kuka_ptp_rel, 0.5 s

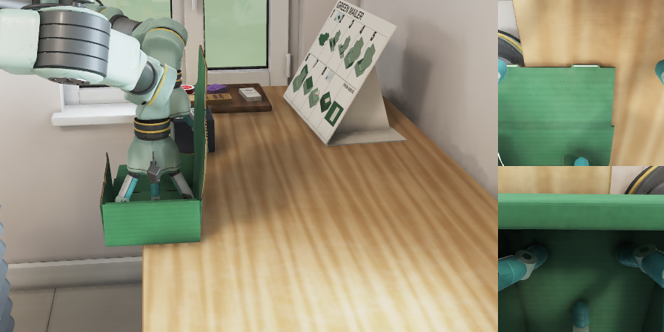R joints 90 17 -114 91 111 -78 -53, 498 -60 797, 0 0 -100, -86 51 0, 74, tips 0 -45 147, 40 23 146, -38 22 147. L joints 73 38 -83 90 -137 104 48, 533 218 811, 0 0 -100, 87 49 1, 142, tips 0 83 147, 71 -41 146, -70 -40 147. Torso joints 337. Base. Camera 495 -1341 1355, 12 93 -34, 99 -13 0

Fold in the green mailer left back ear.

R: GRIP(76.4)
R: SET_index({index_x -1.2, index_y -1.6, index_z 0.8})
L: PTP_REL {A1 -0.73, A2 -2.32, A3 0.58, A4 3.17, A5 -2.08, A6 2.42, A7 9.32}
L: SET_middle({middle_x 0.1, middle_y -1.0, middle_z -0.4})
